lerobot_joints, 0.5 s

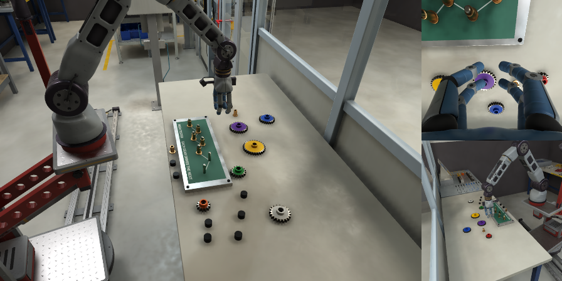R joints 6 33 104 0 43 -83, 817 -59 945, -1 0 -100, 22 98 -1, 25, tips 19 -21 147, 18 20 147, -18 20 147, -18 -20 146. Torso joints 430. Base. Camera 358 -970 1548, 33 73 -60, 91 -41 0
{"j1.pos": 6.0, "j2.pos": 32.8, "j3.pos": 104.3, "j4.pos": -0.5, "j5.pos": 43.1, "j6.pos": -83.1, "grip.pos": 20, "thumb_x.pos": 18.5, "thumb_y.pos": -20.7, "thumb_z.pos": 146.6, "index_x.pos": 18.4, "index_y.pos": 20.4, "index_z.pos": 146.6, "middle_x.pos": -18.4, "middle_y.pos": 20.4, "middle_z.pos": 146.6, "ring_x.pos": -18.4, "ring_y.pos": -20.4, "ring_z.pos": 146.5, "t1.pos": 430.0, "forward.pos": 0.0, "left.pos": 0.0, "turn_left.pos": 0.0}

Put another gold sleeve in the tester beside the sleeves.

{"j1.pos": -0.1, "j2.pos": 43.0, "j3.pos": 89.5, "j4.pos": -0.1, "j5.pos": 47.5, "j6.pos": -77.3, "grip.pos": 20, "thumb_x.pos": 18.5, "thumb_y.pos": -20.7, "thumb_z.pos": 146.6, "index_x.pos": 18.4, "index_y.pos": 20.3, "index_z.pos": 146.5, "middle_x.pos": -18.4, "middle_y.pos": 20.2, "middle_z.pos": 146.4, "ring_x.pos": -18.4, "ring_y.pos": -19.9, "ring_z.pos": 145.9, "t1.pos": 430.0, "forward.pos": 0.1, "left.pos": 0.2, "turn_left.pos": 0.0}
